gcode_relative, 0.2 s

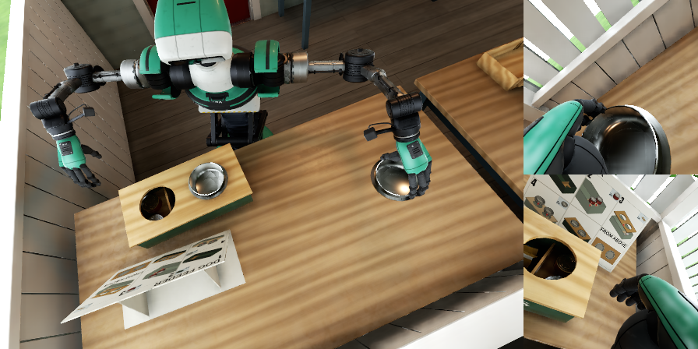R 481 -354 1018, 0 0 -100, 96 26 0, 91, tips 15 -6 124, 21 99 125, 4 100 126, -12 100 121, -27 96 106. L 484 604 1008, 1 2 -100, -88 -48 -2, 96, tips 15 21 119, 22 -115 119, 4 -115 121, -13 -109 121, -28 -104 102. Base. Camera 824 294 1733, -42 -12 -90, -6 99 -10

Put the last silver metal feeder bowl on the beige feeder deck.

T1 G91 G1 X0.0 Y0.0 Z0.0 A0.0 B0.0 C0.0 S91.0
T2 G91 G1 X4.5 Y-45.7 Z-0.3 A0.0 B0.2 C-2.7 S96.0
T2 M100 (thumb) -0.8 0.9 0.1
T2 M100 (index) 0.3 1.0 0.2
T2 M100 (middle) 0.0 1.0 0.8
T2 M100 (ring) 0.7 -1.1 -0.9
